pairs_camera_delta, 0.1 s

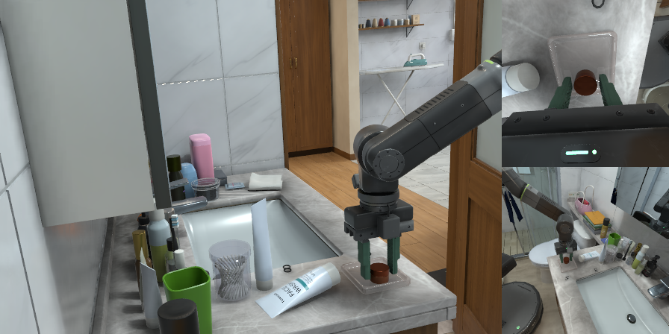R 232 184 846, 8 96 26, 97 -14 21, 43. Camera 440, -8 -96 -26

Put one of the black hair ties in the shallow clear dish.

position x=-1 y=-5 z=-1 rotation rx=-0.2 ry=+0.3 rz=+0.0 grip=+7
